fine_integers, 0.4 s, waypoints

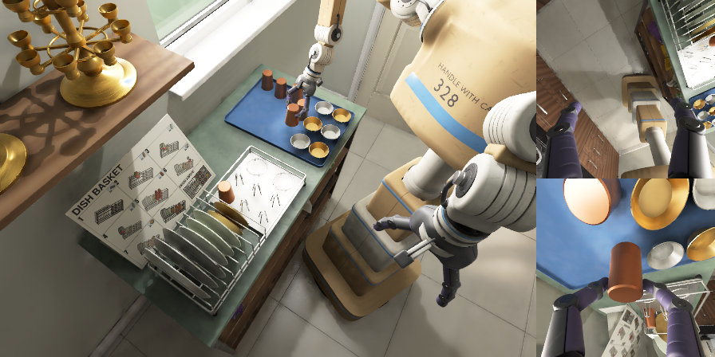R 189 -510 965, 45 2 -89, -6 100 0, 42, tips 0 -29 146, 0 29 146. L 440 172 1338, 0 0 -100, 0 -100 0, 126, tips 0 75 146, 0 -74 147. Base. Camera 728 179 1848, -28 -45 -85, -86 52 1
18924,-51044,96463,-748,26727,155,4180,0,-2941,14566,0,2899,14624,43973,17204,133841,-31390,4,37,12610,0,7456,14601,0,-7406,14654,0,0,0

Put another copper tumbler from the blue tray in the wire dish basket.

31922,-42466,99330,-776,26714,227,2754,0,-1708,14261,0,975,14114,44059,17189,133809,-31395,8,34,12610,0,7456,14601,0,-7406,14654,-10,-6,-1
